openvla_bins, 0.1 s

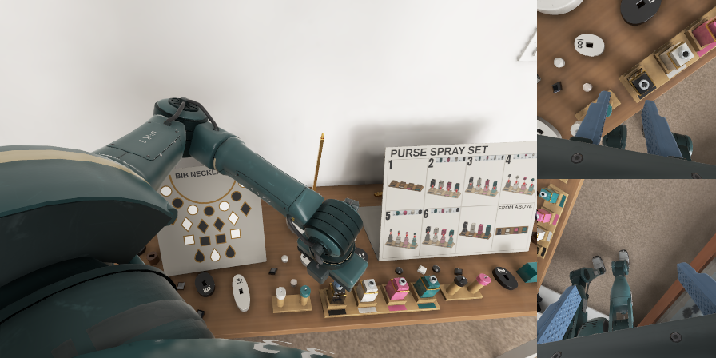R 410 150 148, 0 74 67, 74 45 -50, 110. L 121 188 516, 16 59 80, 71 50 -50, 37. Base. Head 42 42. Camera 624, 0 -74 -67

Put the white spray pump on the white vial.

128 128 128 128 128 128 255 113 132 130 122 129 139 86 128 128 128 128 128
